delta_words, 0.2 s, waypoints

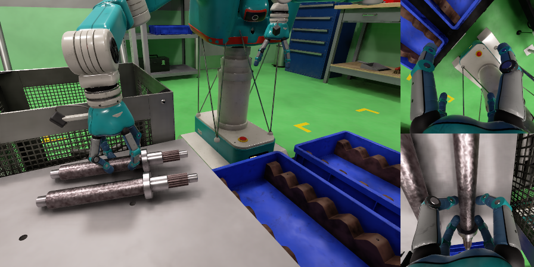R -160 263 399, 7 100 2, 55 -6 84, 44, tips 0 -29 122, 28 0 122, 0 28 123, -29 0 122. L 262 135 855, 0 100 0, -90 0 -44, 126, tips 0 73 123, 73 0 123, 0 -73 123, -73 0 123. Camera 745, 0 45 89, 100 -1 0

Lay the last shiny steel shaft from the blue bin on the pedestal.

R right 0 tipaway 0 open 29t500487501i516500500m500516500r487500500 L right 1 tipaway 0
